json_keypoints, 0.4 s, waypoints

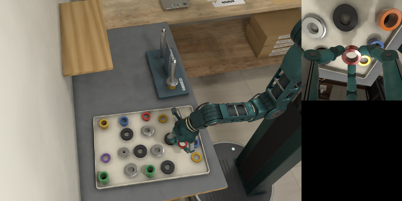R 406 17 73, 0 0 -100, -97 22 0, 34, tips 0 -25 152, 22 13 152, -22 13 152. Base. Camera 645 484 1124, -12 -55 -83, -98 19 2
{"arm": {"points": [406.4, 17.7, 193.0, 432.7, 11.4, 73.0, 380.0, 23.4, 73.0], "thumb": [0.0, -25.3, 151.9], "index": [21.7, 12.5, 151.9], "middle": [-22.2, 12.8, 151.7]}, "base": [0.0, 0.0, 0.000]}

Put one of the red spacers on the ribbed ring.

{"arm": {"points": [406.5, -96.7, 239.2, 422.2, -110.2, 119.4, 391.1, -86.5, 119.1], "thumb": [0.0, -18.3, 149.6], "index": [11.8, 7.1, 147.7], "middle": [-12.5, 6.5, 147.5]}}
